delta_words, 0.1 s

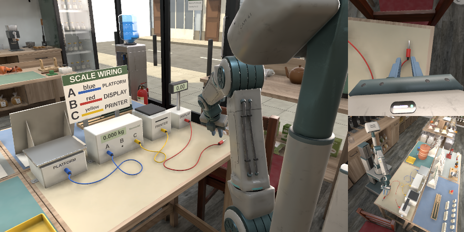R 194 501 1011, 27 87 42, 85 0 -53, 24. Base. Camera 568, 0 38 93, 100 0 0

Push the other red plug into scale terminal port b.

R right 4 down 3 near 2 cw 1 B500500500
